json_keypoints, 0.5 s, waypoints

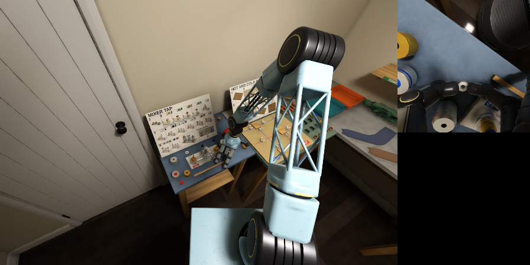R 594 14 5, -6 4 -100, -85 53 7, 14, tips 0 -21 158, 30 122 159, 0 16 160, -30 120 161. Base. Camera 17 204 906, 64 1 -77, 1 -100 0
{"arm": {"points": [600.6, 9.5, 124.9, 608.5, 5.1, 4.0, 579.4, 23.2, 6.3], "thumb": [0.0, -21.2, 157.8], "index": [30.3, 122.4, 158.7], "middle": [0.0, 16.4, 160.0], "ring": [-30.3, 120.3, 160.9]}, "base": [0.0, 0.0, 0.000]}

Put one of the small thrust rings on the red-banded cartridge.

{"arm": {"points": [609.7, 12.2, 221.9, 607.5, 15.1, 101.6, 595.8, 31.1, 103.8], "thumb": [0.0, -16.4, 155.7], "index": [30.3, 111.0, 167.2], "middle": [0.0, 8.3, 155.9], "ring": [-30.3, 117.3, 163.0]}}
